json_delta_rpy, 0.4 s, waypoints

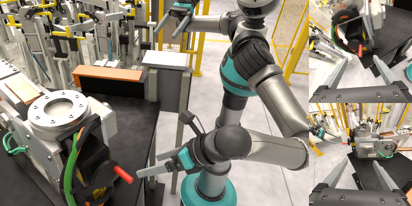R 321 32 476, 42 76 -50, 83 -54 -12, 80. L 285 515 322, 75 -11 -66, -40 -87 -30, 80. Camera 220 882 828, 13 -77 -63, -99 -17 1

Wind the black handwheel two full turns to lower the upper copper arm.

{"right": {"position": {"x": 0.1, "y": -0.1, "z": 0.0}}, "left": {"position": {"x": 30.2, "y": 2.8, "z": -39.0}, "rotation": {"roll": 2.4, "pitch": 1.6, "yaw": -4.6}}}
